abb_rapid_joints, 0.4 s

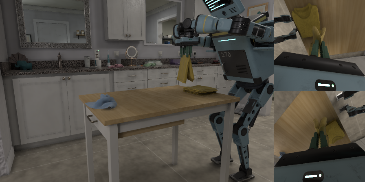R joints 121 25 -80 97 96 -101 -1, 490 -85 1021, 0 0 -100, -96 26 0, 8. L joints 122 17 -83 85 -85 100 143, 526 50 1021, 0 0 -100, 96 -26 0, 8. Torso joints 407. Base. Camera 1265 1162 1017, -30 -94 -18, -95 31 -1
T_ROB_R: MoveAbsJ [120.9,24.7,-80.2,97.3,95.6,-101.1,-1.2], vmax, fine, tool0;
T_ROB_R: g_MoveTo 7.9;
T_ROB_L: MoveAbsJ [122.4,16.9,-82.6,84.7,-85.1,99.5,143.2], vmax, fine, tool0;
T_ROB_L: g_MoveTo 8.3;
Set_torso [407.2];
Set_base [0.0,0.0,0.0];

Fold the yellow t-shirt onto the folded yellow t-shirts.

T_ROB_R: g_MoveTo 8.0;
Set_base [0.0,-0.1,0.0];
